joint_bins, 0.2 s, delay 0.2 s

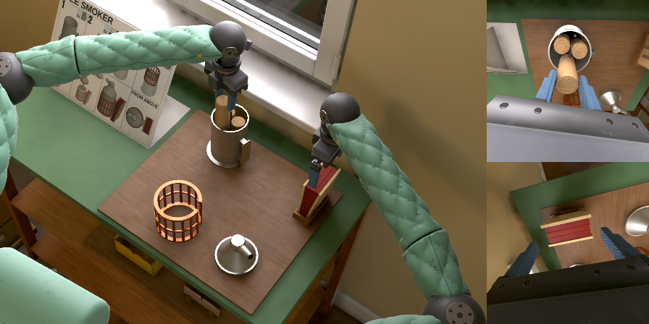R joints 106 56 -95 102 -80 96 -29, 776 -344 984, 0 0 -100, -96 27 0, 109. L joints 106 18 -94 81 -76 93 34, 852 -51 1025, 0 0 -100, -47 -88 0, 38. Torso joints 506. Camera -221 -411 2320, 57 16 -81, 33 -94 5

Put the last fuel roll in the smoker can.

128 128 128 128 128 128 128 253 124 129 126 130 125 124 129 77 128
